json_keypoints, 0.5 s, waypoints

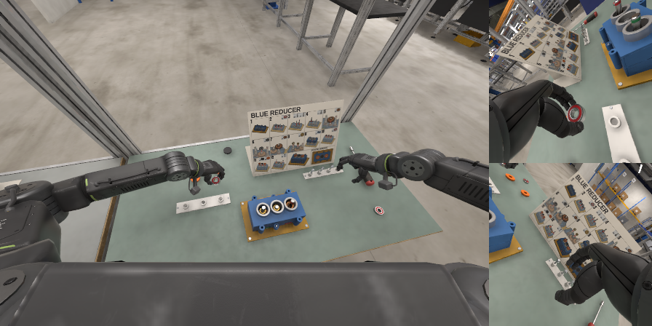R 419 -370 1042, 0 1 -100, 86 51 0, 49, tips 12 8 104, 20 70 106, 5 70 105, -8 33 55, -18 33 50. L 431 114 976, 0 0 -100, -62 78 0, 29, tips 13 -18 104, 20 -60 105, 5 -59 105, -8 -37 47, -18 -35 43. Base. Head 0 56. Camera 124 -1 1550, 56 0 -83, 0 -100 0
{"right": {"points": [419.7, -370.5, 1161.6, 389.6, -387.2, 1041.7, 448.6, -352.3, 1041.6], "thumb": [12.2, 8.4, 104.4], "index": [19.8, 69.5, 105.7], "middle": [5.1, 69.5, 104.9], "ring": [-8.0, 33.4, 55.5], "little": [-18.2, 33.1, 49.9]}, "left": {"points": [430.6, 114.3, 1096.3, 415.8, 133.5, 976.3, 446.3, 95.3, 976.3], "thumb": [13.2, -17.7, 104.5], "index": [19.9, -59.7, 105.1], "middle": [5.5, -58.6, 104.7], "ring": [-8.1, -36.5, 46.9], "little": [-18.2, -35.0, 42.6]}, "base": [0.0, 0.0, 0.000], "head": [0.000, 0.976]}

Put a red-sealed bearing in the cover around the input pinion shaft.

{"right": {"points": [419.6, -370.7, 1161.5, 389.7, -387.4, 1041.6, 448.4, -352.7, 1041.5], "thumb": [12.1, 8.1, 104.4], "index": [19.8, 69.3, 105.7], "middle": [5.1, 69.6, 104.9], "ring": [-8.1, 33.4, 55.6], "little": [-18.0, 33.1, 49.4]}, "left": {"points": [341.3, -24.4, 1137.1, 335.4, -8.2, 1017.2, 346.3, -40.9, 1017.1], "thumb": [13.8, -27.6, 102.4], "index": [19.1, -53.8, 104.4], "middle": [5.5, -55.4, 103.4], "ring": [-8.2, -36.2, 47.1], "little": [-17.9, -35.0, 42.6]}, "base": [0.0, -0.1, 0.000], "head": [-0.002, 0.976]}
